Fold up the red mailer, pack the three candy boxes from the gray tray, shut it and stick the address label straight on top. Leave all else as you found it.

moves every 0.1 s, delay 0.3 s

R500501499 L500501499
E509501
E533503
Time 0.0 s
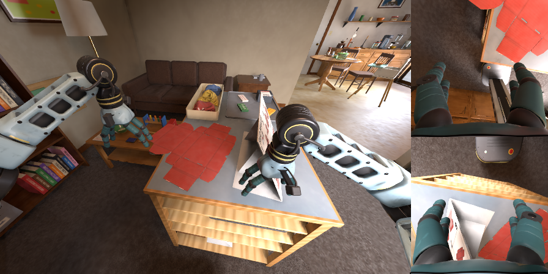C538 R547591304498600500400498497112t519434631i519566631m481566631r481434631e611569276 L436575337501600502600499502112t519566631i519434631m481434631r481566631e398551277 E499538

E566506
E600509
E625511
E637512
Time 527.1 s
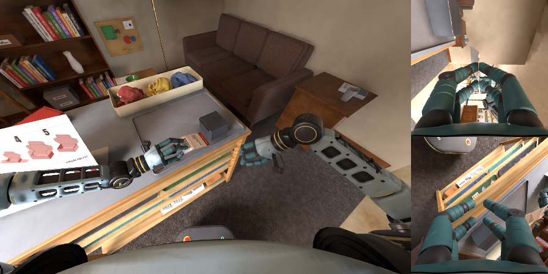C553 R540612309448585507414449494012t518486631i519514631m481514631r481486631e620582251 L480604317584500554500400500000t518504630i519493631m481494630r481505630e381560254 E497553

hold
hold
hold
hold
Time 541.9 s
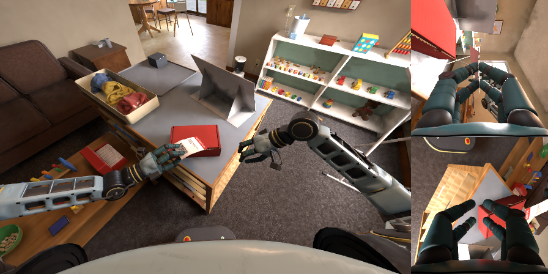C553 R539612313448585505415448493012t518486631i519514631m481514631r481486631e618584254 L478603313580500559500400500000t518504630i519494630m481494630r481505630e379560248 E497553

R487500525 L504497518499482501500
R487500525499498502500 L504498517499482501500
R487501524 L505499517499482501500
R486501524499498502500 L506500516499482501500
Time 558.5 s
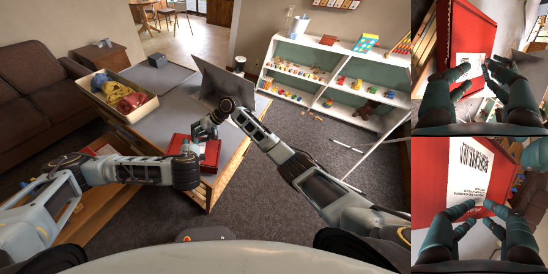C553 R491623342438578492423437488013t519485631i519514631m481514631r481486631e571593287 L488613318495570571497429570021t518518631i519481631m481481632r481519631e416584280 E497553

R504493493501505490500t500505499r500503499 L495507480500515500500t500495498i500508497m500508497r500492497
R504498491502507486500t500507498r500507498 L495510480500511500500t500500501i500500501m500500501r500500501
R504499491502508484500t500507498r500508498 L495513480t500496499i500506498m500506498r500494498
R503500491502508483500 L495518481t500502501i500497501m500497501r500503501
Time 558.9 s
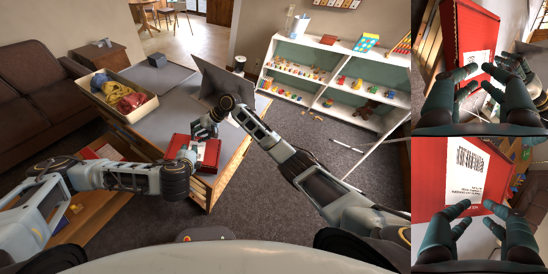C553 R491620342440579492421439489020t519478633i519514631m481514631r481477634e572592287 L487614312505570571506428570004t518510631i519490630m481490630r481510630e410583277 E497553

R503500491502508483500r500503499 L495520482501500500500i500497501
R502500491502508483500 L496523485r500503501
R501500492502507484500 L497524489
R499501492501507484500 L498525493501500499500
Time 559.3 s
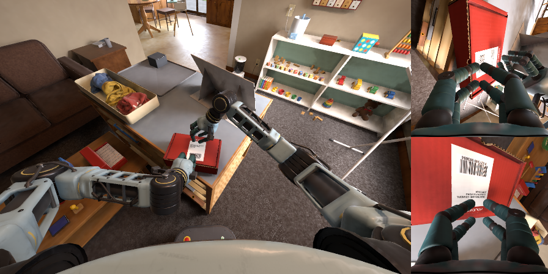C553 R493620339455589499411455495012t519486631i519514631m481514631r481485632e572591289 L485618306510570571511428569000t518509631i519493630m481492630r481508630e405583273 E497553

R498501493500507484500 L499525496
R498503493499508483500 L499525498
R498503493498508483500 L499525499501500500500
R498504493498508483500 L499521499
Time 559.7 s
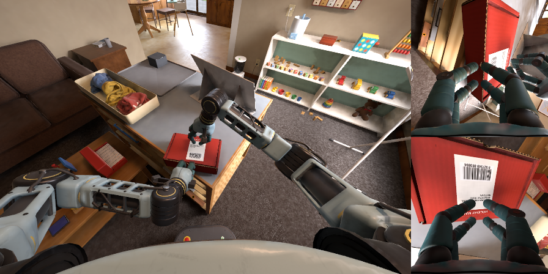C553 R493620337472596504404472503012t519486631i519514631m481514631r481486631e569588291 L484625303510569572511427568004t518510631i519490631m481490631r481510631e403586270 E497553

R498503494498508485500 L499518499501500500500
R498503495499505489500 L500511499
R499501497500503494500
R500501498
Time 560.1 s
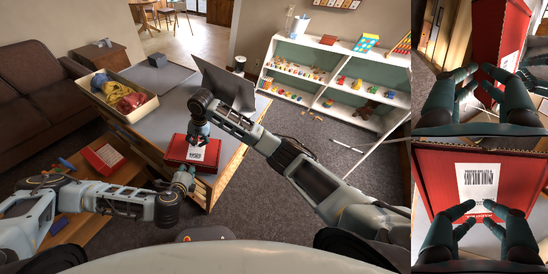C553 R493621335492600504401491512012t519486631i519514631m481514631r481486631e562585294 L484633303510568573511427567004t518510631i519490631m481490631r481510631e403588267 E497553

hold
hold
hold
hold
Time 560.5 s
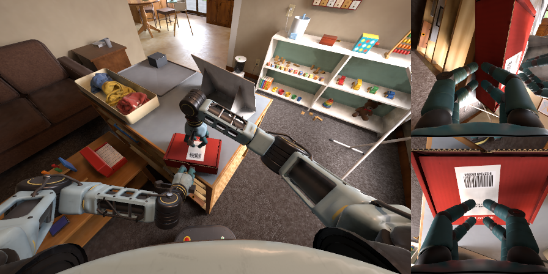C553 R493621334499600504401499516012t519486631i519514631m481514631r481486631e558584295 L484635303510568573511426567004t518510631i519490631m481490631r481510631e403588267 E497553

R501501499
hold
R502501500
hold
R501501499
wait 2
R500503499t500494500i500506500m500506500r500494500
R500506499
R500509500
R500510499
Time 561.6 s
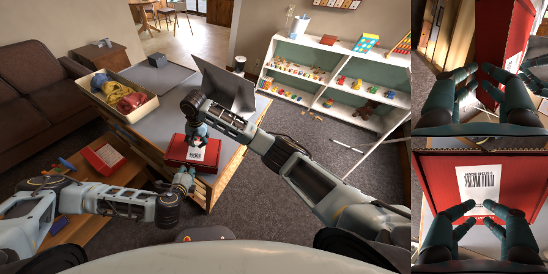C553 R493621334499600504401499516012t519486631i519514631m481514631r481486631e558584294 L484635303510568573511426567004t518510631i519490631m481490631r481510631e403588267 E497553

R500510499
R501509499
R501508499
R501506499
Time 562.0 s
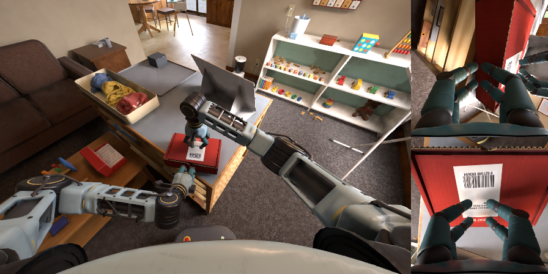C553 R493624334499600504401499516023t519480631i519520631m481519631r481480631e558584294 L484635303510568573511426567004t518510631i519490631m481490631r481510631e403588267 E497553

hold
R501506499
hold
hold
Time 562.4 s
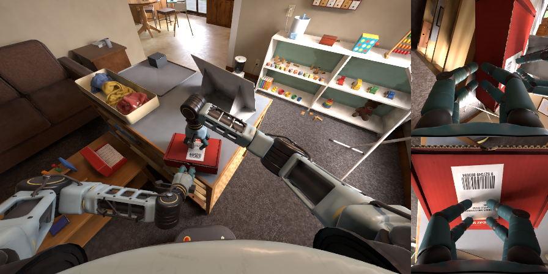C553 R493625335499600504401498516024t519480631i519520631m481520631r481480631e558585294 L484635303510568573511426567004t518510631i519490631m481490631r481510631e403588267 E497553

R501502499
R501498499
R501494499
R501490497
R500489492
R498492486
R497496481e505497502
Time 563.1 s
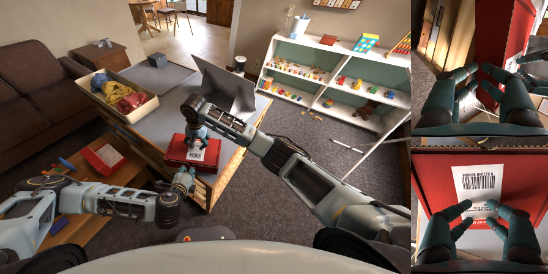C553 R493625334499600504401499516024t519480631i519520631m481520631r481480631e558585294 L484635303510568573511426567004t518510631i519490631m481490631r481510631e403588267 E497553

R497499478e507495503
R497502480
R498505483e506496503
R499508488
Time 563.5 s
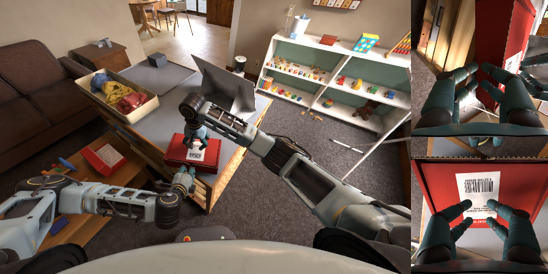C553 R492622331499600504401498516024t519480631i519520631m481520631r481480631e558585294 L484635303510568573511426567004t518510631i519490631m481490631r481510631e403588267 E497553

R500511493e505495503
R500511496
R501511498
R501509499
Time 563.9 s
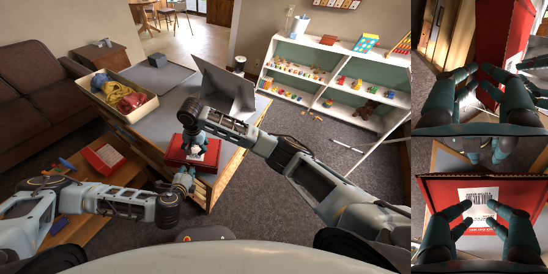C553 R492623325499600504401499516024t519480631i519520631m481520631r481480631e561584295 L484635303510568573511426567004t518510631i519490631m481490631r481510631e403588267 E497553

R501507499
hold
hold
hold
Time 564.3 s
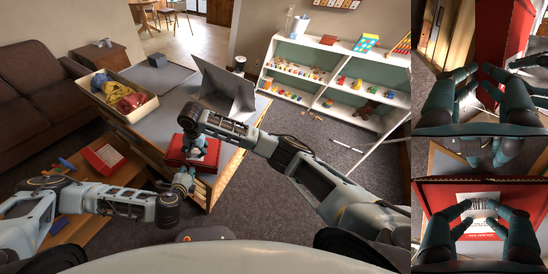C553 R491626325499600504401498516024t519480631i519520631m481520631r481480631e562583295 L484635303510568573511426567004t518510631i519490631m481490631r481510631e403588267 E497553

R501503499 L501501502
R501499499 L501501503
R501493500 L501501505
R501486500 L501500505
R501479499e500486507 L501500505
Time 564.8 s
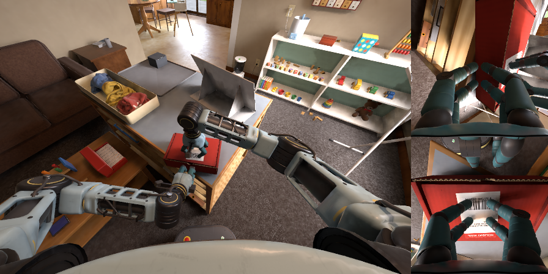C553 R491626325499600504401498516024t519480631i519520631m481520631r481480631e562583295 L484635304510568573511426567004t518510631i519490631m481490631r481510631e403588267 E497553

R500477498e502481510 L502500504
R501483499 L501500503
hold
hold
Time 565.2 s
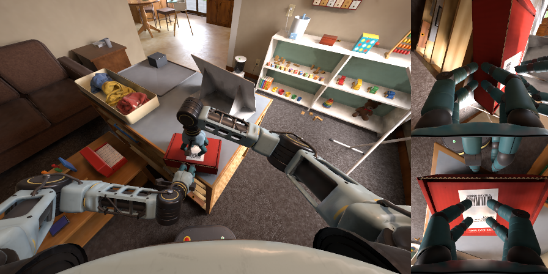C553 R491621325499600504401498516024t519480631i519520631m481520631r481480631e562582296 L484635305510568573511426567004t518510631i519490631m481490631r481510631e403588267 E497553

L501501499
hold
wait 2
R504495498500499501500t500494500i500506500m500506500r500494500e506492503 L501501502
R508490497500499502500t500482500i500518500m500518500r500482500e513486505 L501501505
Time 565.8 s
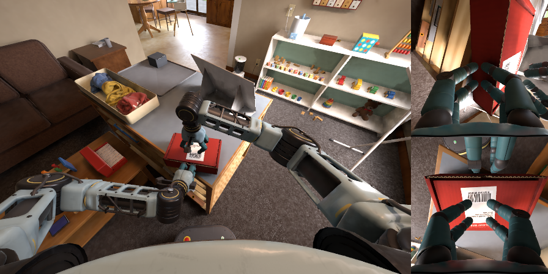C553 R492617325499600504401499516024t519480631i519520631m481520631r481480631e562578298 L484635306510568573511426567004t518510631i519490631m481490631r481510631e404588268 E497553

R515482496500498504500t500471500i500529500m500529500r500471500 L502501509
R520478496500498505500t500465500i500536500m500536500r500464500e527483504 L503501511
R524476494500497505500t500466496i500537495m500537495r500463495e532483503 L503501514
R526478493500497506500t500465488i500540486m500541486r500460486 L503501514
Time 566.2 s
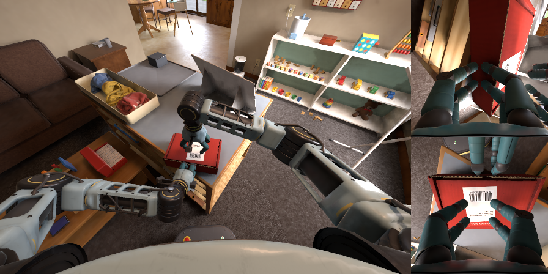C553 R493616324498600504401497515045t519468631i519530632m481530631r481470631e564577298 L485635307510568573511426567004t518510631i519490631m481490631r481510631e404588268 E497553

R527481491499497506500t500466482i500537481m500537481r500463481 L503501515
R528483490499497507500t500476485 L503500515r500501501
R530484490499497507500 L503501514
R530485489499497507500m500506495 L503501514
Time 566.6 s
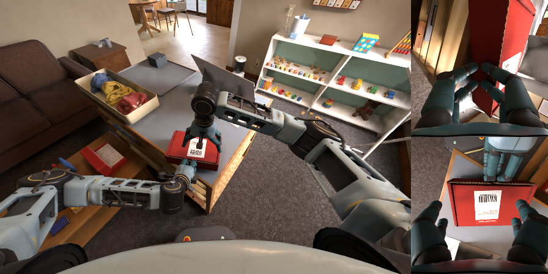C553 R500607323491600504401491512112t518424625i519575625m481575625r481425625e574572299 L485635311510568573511426567004t518510631i519490631m481490631r481510631e404587269 E497553

R531486489499497507500 L503501514
R532487488499497507500 L503501515
R533489487499497507500 L502501515
R534491486499497507500 L503501514
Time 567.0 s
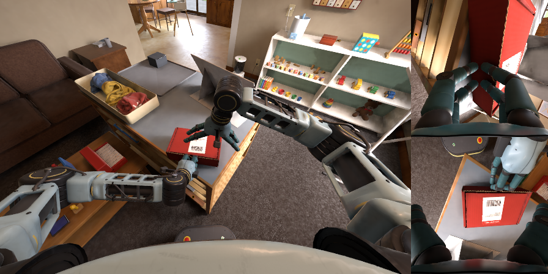C553 R509602320483598503402482508112t518406613i519594613m481591616r481406613e586571296 L486635316510568573511426567004t518510631i519490631m481490631r481510631e405586271 E497553

R536493485499497506500 L503500514
R536494485500496506500 L503500514
R531496486500497505500 L502500512
R524498488500497505500e527490475 L501501509
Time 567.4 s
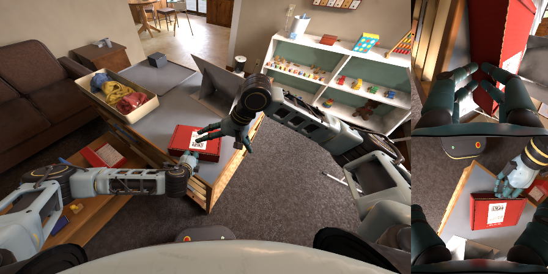C553 R520598316474597502404474505112t518406613i519594613m481591615r481406613e599571289 L487635322510568573511426567004t518510631i519490631m481490631r481510631e406586273 E497553

R515500492 L500501505
R507501496499499501500
Lr500501500
hold
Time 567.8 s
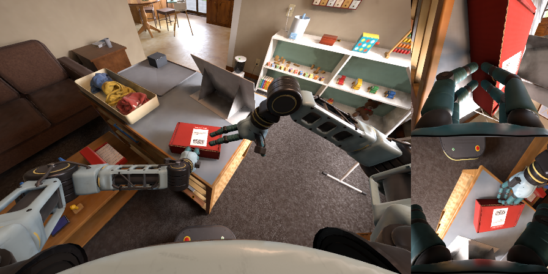C553 R529596312468595502405468502112t518406613i519594613m481591615r481406613e610569279 L487635326510568573511426567004t518510631i519490631m481490631r481510631e407585274 E497553

hold
L500501500
hold
hold
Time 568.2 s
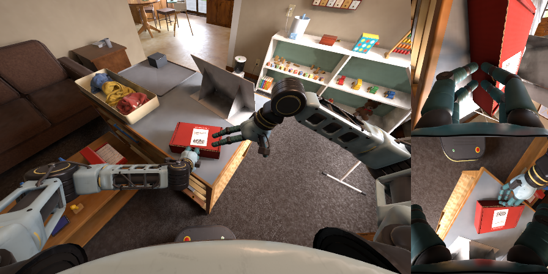C553 R531597311468595501405468501112t518406613i519594613m481591615r481406613e613568277 L487635326510568573511426567003t518510631i519490631m481490631r481510631e408585274 E497553

R499500499
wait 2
L498497489t500501501
L496494479
L494489474499500500500
L492486475498500501500
L490482479496500501500t500499499
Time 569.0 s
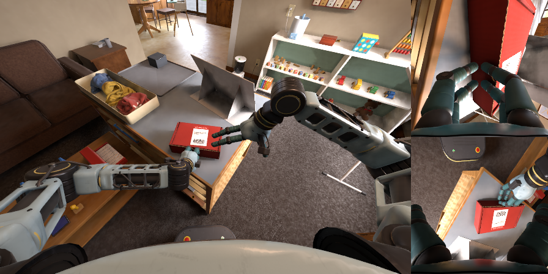C553 R531596311468595501405468501112t518406613i519594613m481591615r481406613e612568277 L487635326510568573511426567004t518510631i519490631m481490631r481510631e408585274 E497553

R500501499 L489478483495500501500
L488473487494500501500
L488471491495500501500
L490478494496500501500
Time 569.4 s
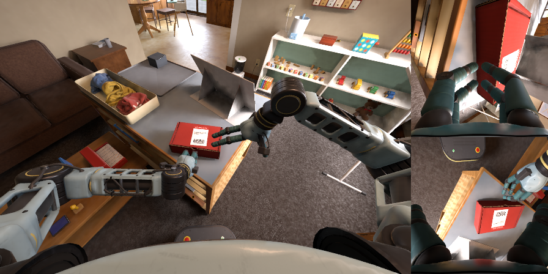C553 R531596311468595501405468501112t518406613i519594613m481591615r481406613e613568278 L485631318510569572511428568004t518511632i519490631m481490631r481510631e404584272 E497553

hold
hold
hold
hold
